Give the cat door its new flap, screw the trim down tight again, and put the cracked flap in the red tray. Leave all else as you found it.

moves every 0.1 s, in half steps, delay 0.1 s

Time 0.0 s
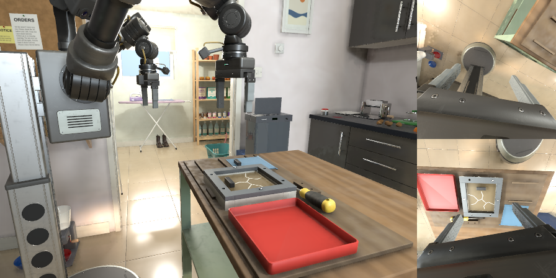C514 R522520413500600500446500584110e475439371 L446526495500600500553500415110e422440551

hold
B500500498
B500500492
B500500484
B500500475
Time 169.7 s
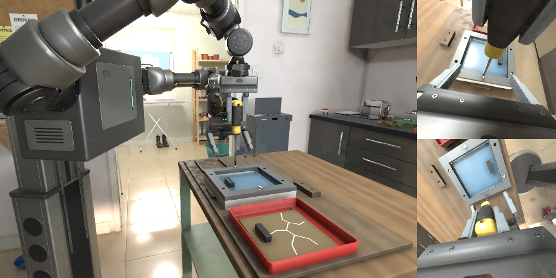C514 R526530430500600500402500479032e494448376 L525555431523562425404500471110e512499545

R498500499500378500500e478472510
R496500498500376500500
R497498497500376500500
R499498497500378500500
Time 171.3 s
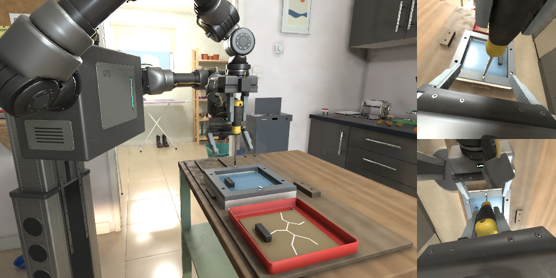C514 R526530428500600500585500553032e484437381 L525555431523562425404500471110e512499545

R501500503500386500500
R499506502500426500500
R500512500500470500500
R501512498500494500500
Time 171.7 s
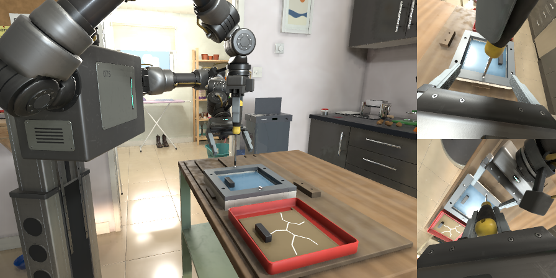C514 R526531429500600500527500596032e482435383 L525555431523562425404500471110e512499545

hold
hold
hold
R500506500500550500500
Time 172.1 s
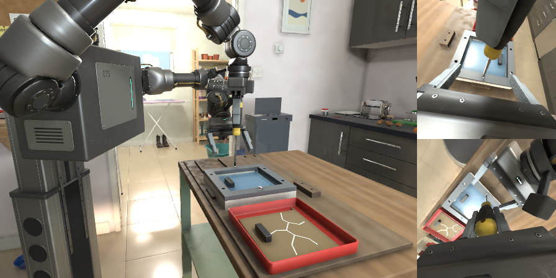C514 R526531429500600500524500597032e483436383 L525555431523562425404500471110e512499545

R498506499500598500500
R499506497500622500500
R499506497502624501500
R499506497502626501500
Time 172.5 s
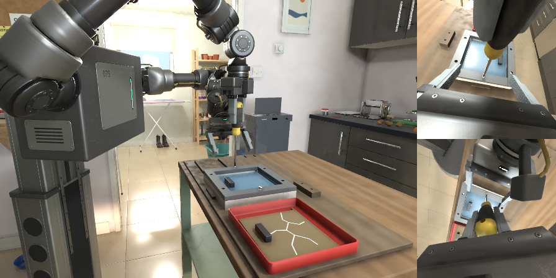C514 R526531429500600499570500572032e485438381 L525555431523562425404500471110e512499545

R498506499502624501500
R497506501502624501500
R497506501500626500500
R497506501502626501500
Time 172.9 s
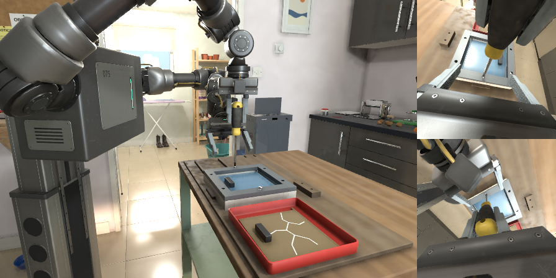C514 R526531428500600499600500492032e490442377 L525555431523562425404500471110e512499545

R497506501502626501500
R499506502502626501500
R499506502502626501500e519526491
R501506503502626501500e511514494
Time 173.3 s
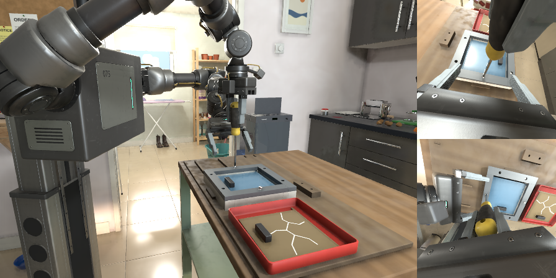C514 R525531429500600499558500419032e495448375 L525555431523562425404500471110e512499545

R500506504500624500500e508510497
R500506504500624500500e503504499
R501506503501624498500e500500500
R501506503500626500500e503504499
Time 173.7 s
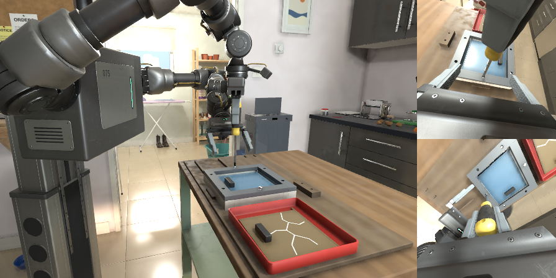C514 R525532429500600499475499403032e496449375 L525555431523562425404500471110e512499545

R504506502500624500500e503504499
R504506502500626500500e505508498
R504506502500626500500e503506499
R504506500500626500500e500500500
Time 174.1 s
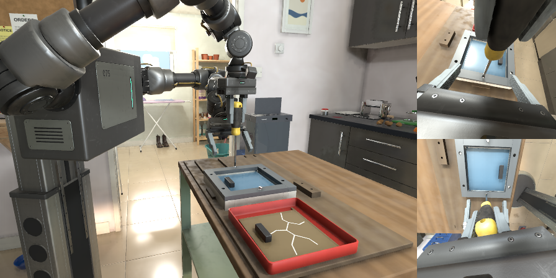C514 R526532430500600500410499457032e496449375 L525555431523562425404500471110e512499545

R503504499500616500500
R503498499501576498500e502502496
R500492500500524500500
R500490500502460501500
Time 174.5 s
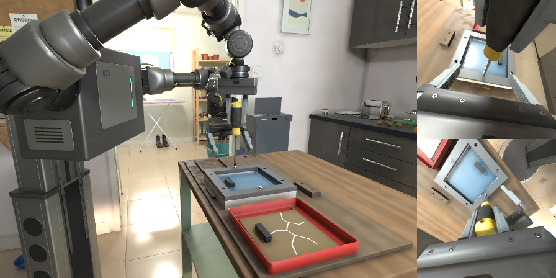C514 R526532430500600500404500529032e496450376 L525555431523562425404500471110e512499545

R497492501501408498500
R496498498501384498500
R496498498501378498500
R496500498500376500500
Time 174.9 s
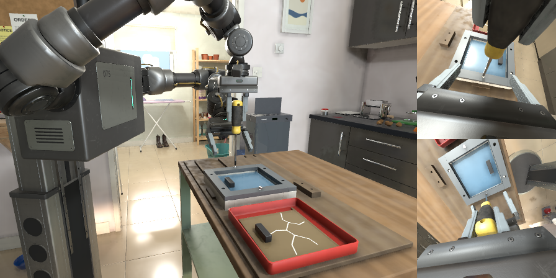C514 R526530430500600500402500479032e493446376 L525555431523562425404500471110e512499545

R498500499500378500500
R498500499500378500500
R499498497500376500500
R499498497501378498500e475472513
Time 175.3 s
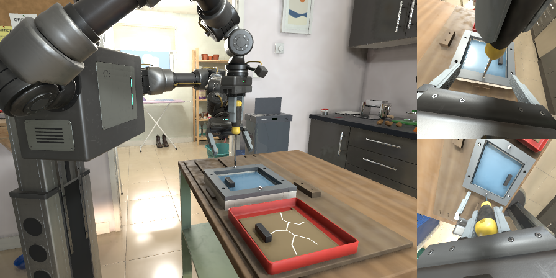C514 R525530429500600500453500412032e490442377 L525555431523562425404500471110e512499545

R499498497501378498500
R499498497501378498500
R499500497500378500500e486488507
R502500496500376500500e494494504
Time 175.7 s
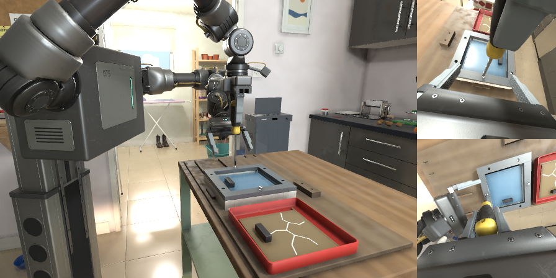C514 R525530429500600500537500407032e485437380 L525555431523562425404500471110e512499545

R502500496500376500500e498500499
R503498497500378500500e500500500
R503498499500378500500e502502501
R503498499500376500500e503502499
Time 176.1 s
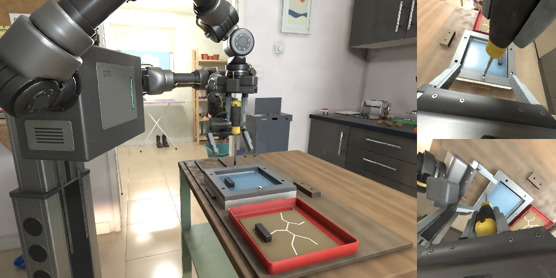C514 R526531428500600500595500469032e484437380 L525555431523562425404500471110e512499545

R502500501500376500500e500502500
R502500501500378500500e502502501
R502500501500376500500e499500502
R502498501500376500500e498498504
